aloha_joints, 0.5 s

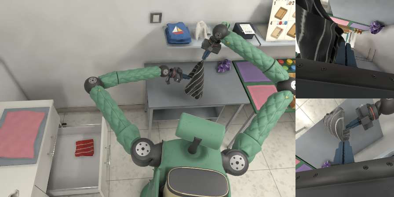R joints 116 38 -82 99 -63 97 -103, 706 -89 1170, 4 21 -98, 17 96 21, 2. L joints 98 46 -98 114 127 -21 -36, 738 -26 936, 17 -91 -37, 98 18 0, 2. Torso joints 452. Base. Camera -408 204 2120, 61 3 -79, 10 -99 3
[1.710, 0.810, -1.708, 1.995, 2.212, -0.365, -0.626, 0.02, 2.025, 0.667, -1.439, 1.735, -1.093, 1.692, -1.796, 0.02, 0.452, 0.000, 0.000, 0.000]

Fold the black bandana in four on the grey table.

[1.804, 0.821, -1.772, 1.996, 2.180, -0.462, -0.565, 0.00, 2.007, 0.687, -1.433, 1.749, -1.097, 1.670, -1.811, 0.02, 0.456, 0.000, 0.000, 0.000]
